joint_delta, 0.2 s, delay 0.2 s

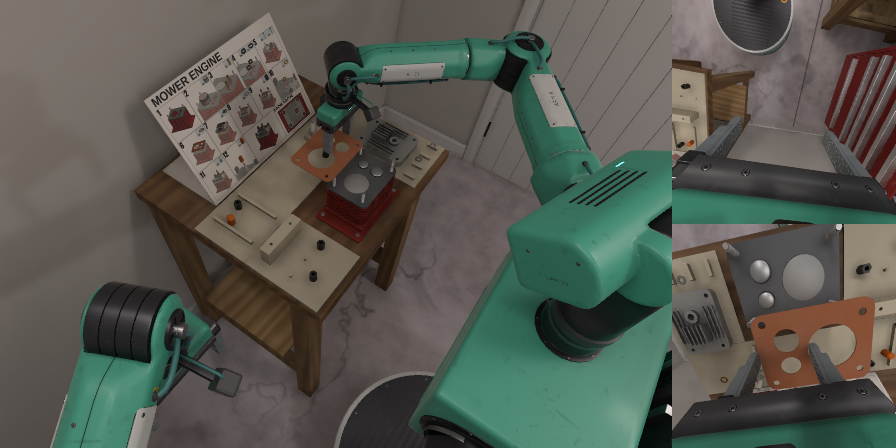R joints 91 55 -89 100 -90 91 -135, 597 -321 164, 1 0 -100, 0 100 0, 66. L joints 109 65 -80 125 -67 107 -116, 420 299 329, 0 0 -100, 0 100 0, 110. Torso joints 653. Base. Camera 181 337 971, 29 -47 -83, -82 -58 4

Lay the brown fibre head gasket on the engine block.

R512603490644513501547490 L499499500498499500499500 B500500500
